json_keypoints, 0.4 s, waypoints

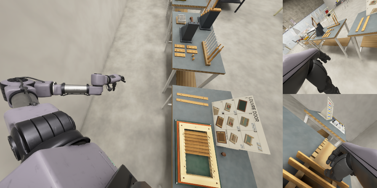R 76 -614 48, -6 -4 -100, -82 -57 7, 14, tips 15 32 124, 22 61 126, 5 61 125, -11 40 66, -27 37 59. L 361 437 260, 0 0 -100, -100 0 0, 96, tips 15 12 123, 26 -105 124, 5 -106 125, -16 -106 122, -40 -102 103. Base. Camera 204 40 954, 30 27 -92, 67 -74 0
{"right": {"points": [82.6, -609.6, 167.7, 89.6, -604.5, 46.8, 61.5, -624.1, 49.3], "thumb": [14.9, 32.1, 124.4], "index": [21.7, 61.4, 125.8], "middle": [5.0, 61.5, 125.1], "ring": [-11.3, 39.9, 65.7], "little": [-27.0, 37.3, 59.2]}, "left": {"points": [361.2, 437.2, 379.6, 303.3, 437.2, 259.6, 419.3, 437.2, 259.7], "thumb": [15.0, 12.0, 123.1], "index": [25.9, -105.4, 124.4], "middle": [5.0, -106.2, 125.3], "ring": [-16.1, -106.3, 121.7], "little": [-39.7, -102.0, 103.2]}, "base": [0.0, 0.0, 0.000]}

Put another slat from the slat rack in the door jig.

{"right": {"points": [83.1, -609.2, 146.5, 90.0, -604.3, 25.6, 62.3, -623.6, 28.0], "thumb": [15.0, 32.7, 124.4], "index": [21.3, 61.4, 125.8], "middle": [5.0, 61.6, 125.4], "ring": [-11.4, 39.9, 65.8], "little": [-27.2, 37.2, 59.3]}, "left": {"points": [361.3, 437.4, 379.7, 303.3, 437.4, 259.7, 419.3, 437.4, 259.7]}, "base": [0.0, 0.3, -0.001]}
